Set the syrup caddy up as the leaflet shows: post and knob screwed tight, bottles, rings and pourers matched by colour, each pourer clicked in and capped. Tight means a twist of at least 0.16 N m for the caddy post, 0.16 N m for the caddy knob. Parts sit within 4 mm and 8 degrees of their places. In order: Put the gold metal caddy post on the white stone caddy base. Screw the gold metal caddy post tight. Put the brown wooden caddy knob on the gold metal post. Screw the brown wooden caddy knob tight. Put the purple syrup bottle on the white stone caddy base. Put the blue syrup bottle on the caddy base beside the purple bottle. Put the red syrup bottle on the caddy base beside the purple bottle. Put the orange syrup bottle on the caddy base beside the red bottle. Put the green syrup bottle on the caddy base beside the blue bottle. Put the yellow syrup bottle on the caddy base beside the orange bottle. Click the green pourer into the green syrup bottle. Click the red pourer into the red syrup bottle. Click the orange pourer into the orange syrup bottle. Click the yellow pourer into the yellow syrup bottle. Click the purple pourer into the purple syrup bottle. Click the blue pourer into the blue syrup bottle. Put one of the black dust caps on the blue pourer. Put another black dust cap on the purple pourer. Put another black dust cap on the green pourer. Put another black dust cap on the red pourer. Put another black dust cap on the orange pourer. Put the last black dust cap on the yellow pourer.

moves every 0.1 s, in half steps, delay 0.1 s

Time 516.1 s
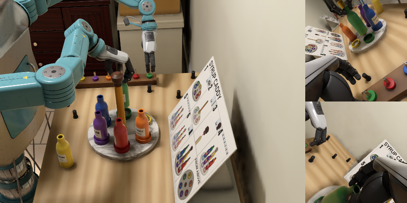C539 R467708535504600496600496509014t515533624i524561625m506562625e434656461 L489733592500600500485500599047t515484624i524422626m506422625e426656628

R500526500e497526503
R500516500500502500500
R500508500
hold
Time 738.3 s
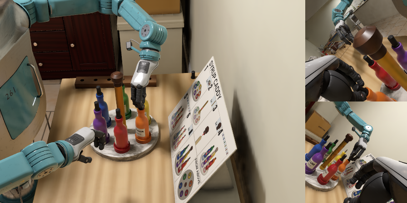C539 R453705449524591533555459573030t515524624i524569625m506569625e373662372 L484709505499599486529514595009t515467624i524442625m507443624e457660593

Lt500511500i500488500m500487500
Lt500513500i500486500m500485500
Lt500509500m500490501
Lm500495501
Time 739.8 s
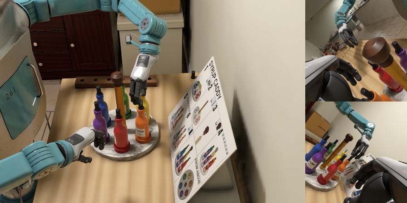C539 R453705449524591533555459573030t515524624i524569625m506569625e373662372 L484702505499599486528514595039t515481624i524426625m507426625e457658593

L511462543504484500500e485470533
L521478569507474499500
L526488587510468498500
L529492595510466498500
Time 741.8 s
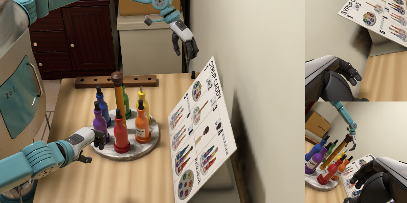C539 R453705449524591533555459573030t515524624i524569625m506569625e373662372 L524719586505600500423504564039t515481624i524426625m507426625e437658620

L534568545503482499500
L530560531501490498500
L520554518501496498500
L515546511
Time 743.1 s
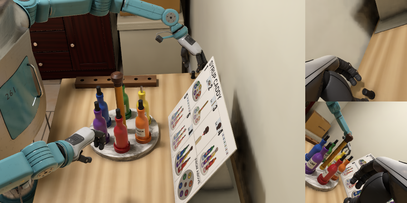C539 R453705449524591533555459573030t515524624i524569625m506569625e373662372 L533741596505600501417504555039t515480624i524426625m507426625e446670609

L502526501t500498500
L500522500t500494499i499503500m500504499
L500518500t500499500i499500500m500501500
L500514500t500496499i500502499m500503499
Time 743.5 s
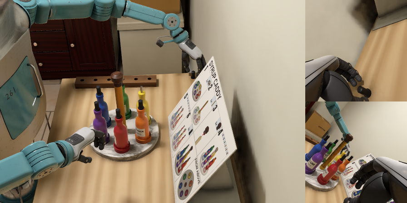C539 R453705449524591533555459573030t515524624i524569625m506569625e373662372 L534746596505600501417504555033t515477624i524429625m507429625e447674606

Lt500502500i501500500m500499500
hold
Lt500502501i500500501
Lt500501501
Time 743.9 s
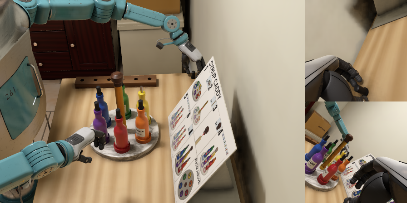C539 R453705449524591533555459573030t515524624i524569625m506569625e373662372 L534748596505600501417504555032t515477624i524430626m507430625e447675605

hold
Lt500496500i500504500m500504500
Li500503499m500501500
L498498499t500498500i500503500
Lt500495500i500505500m500504500
Li500504500
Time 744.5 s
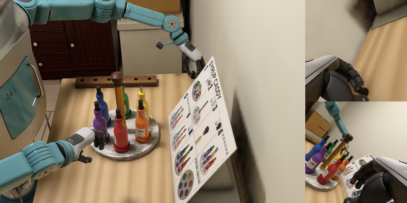C539 R453705449524591533555459573030t515524624i524569625m506569625e373662372 L533747595505600501417504555025t515473624i524434625m507432625e447675606

Lt500495500i500505500
Lt500496500i500505500m500504500
Lt500496500i500505500m500504500
Lt500496500i500505500m500504500
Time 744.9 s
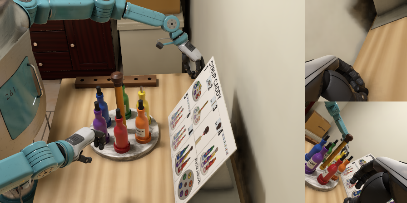C539 R453705449524591533555459573030t515524624i524569625m506569625e373662372 L533747595505600501417504555015t515468624i524439625m507437625e447675606

Lt500496500i500505500m500504500
Lt500495500i500505500m500504500
Lt499500500i500506500m500505500
Lt500497498i499502499m500501499
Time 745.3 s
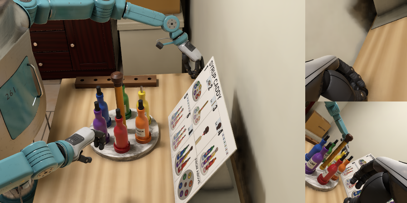C539 R453705449524591533555459573030t515524624i524569625m506569625e373662372 L533747595505600501417504555007t515465625i524444626m507441625e447675606

Lt501492497i499503498m499502498
Lt502486496i499503498m499503498
hold
Lt501490497i499503499m500506498
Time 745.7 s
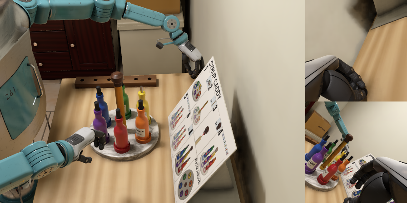C539 R453705449524591533555459573030t515524624i524569625m506569625e373662372 L533748596505600501417504555004t516462624i524446625m506440625e447675606

Lt500491497i499504498m500508497
hold
Lt499491497
L500496500
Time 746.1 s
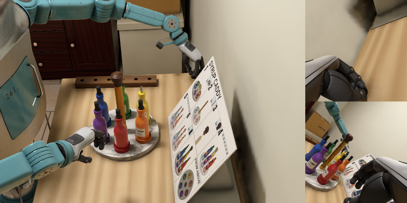C539 R453705449524591533555459573030t515524624i524569625m506569625e373662372 L533748596505600501417504555003t516462624i524447624m506440625e447675606

L501490498
L499480497
L497470497
L493460492e488466525
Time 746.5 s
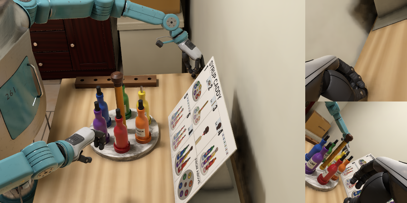C539 R453705449524591533555459573030t515524624i524569625m506569625e373662372 L533745595505600501417504555003t516462624i524447624m506440625e446674607

L486454483500502500500
L475452469500506500500
L467454456497510501500
L463450446497512501500
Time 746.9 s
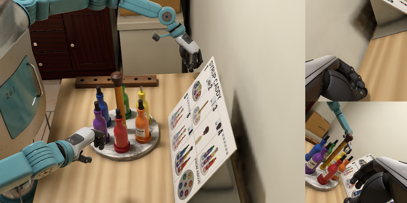C539 R453705449524591533555459573030t515524624i524569625m506569625e373662372 L529735590506600501418504557003t516462624i524447624m506440625e443666613

L460446439499512502500t499491497i499502500
L457444436500512500500
L455446435500512500500e483468518
L455448435499514502500
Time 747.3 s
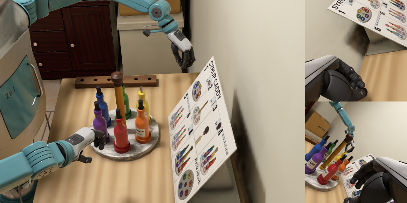C539 R453705449524591533555459573030t515524624i524569625m506569625e373662372 L521724578506600501424504564003t516462624i524446625m506440625e438659620

L455450435499514502500
L455452435500514500500
L453452434500514500500
L454454433499516502500
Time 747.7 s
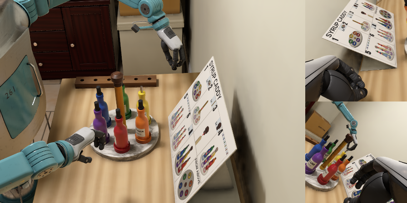C539 R453705449524591533555459573030t515524624i524569625m506569625e373662372 L511713564506600500430504572003t516462624i524447625m506440625e435655622

L452456432499516502500
L452456432499516502500t498491497m500508496
L450458431499516502500e510480492
L451458429500516500500
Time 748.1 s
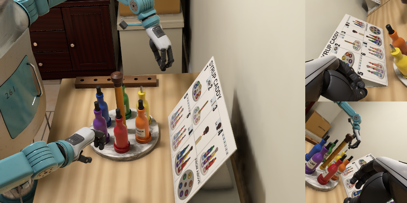C539 R453705449524591533555459573030t515524624i524569625m506569625e373662372 L501703550505600499439504579003t515462624i524447625m506440625e436652622

L450462431500514500500
L452470436499512502500
L455482440499512502500
L461498447500510500500
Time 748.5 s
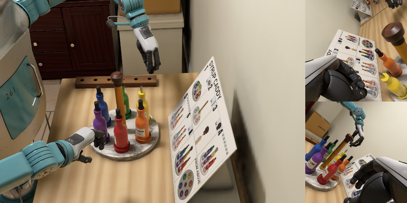C539 R453705449524591533555459573030t515524624i524569625m506569625e373662372 L490696536505600499447503585003t515462624i523447625m506440625e439649619

L469508453498508499500
L477516463
L485518475499502502500
L491516485
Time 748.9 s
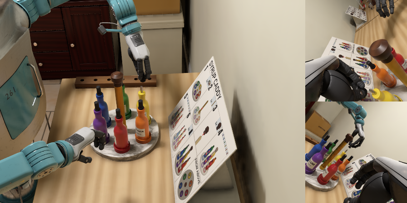C539 R453705449524591533555459573030t515524624i524569625m506569625e373662372 L484698526505600498451504587003t515462624i523447625m506440625e442648615

L495510491
hold
hold
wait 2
L500500500499500497500
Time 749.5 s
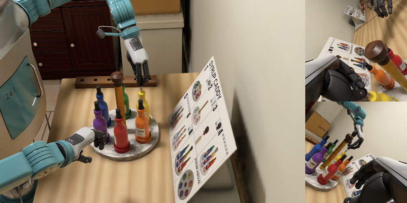C539 R453705449524591533555459573030t515524624i524569625m506569625e373662372 L483700525505600498451504587003t515462624i523447625m506441625e444649614

L500502500497500497500
L500502500497500497500e496496505
L499502502497500497500
L497500501497500497500
